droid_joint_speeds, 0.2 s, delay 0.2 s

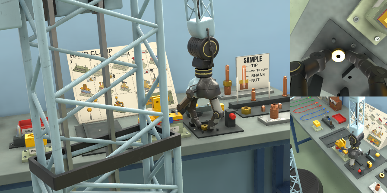R joints 76 76 -1 99 22 6 -112, 190 -566 24, 2 1 -100, 98 22 2, 24, tips 0 -26 176, 30 125 157, 0 22 178, -30 125 157. Torso joints 899. Camera -952 478 585, 79 -55 -28, -59 -81 -7

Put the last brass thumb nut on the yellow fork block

[0.00, -0.10, 0.00, 0.08, -0.02, 0.02, 0.01, 0.96, 0.000, 0.051, -0.015, 0.000, -0.029, 0.029, 0.000, -0.072, -0.030, 0.000, -0.025, 0.020, 0.000]
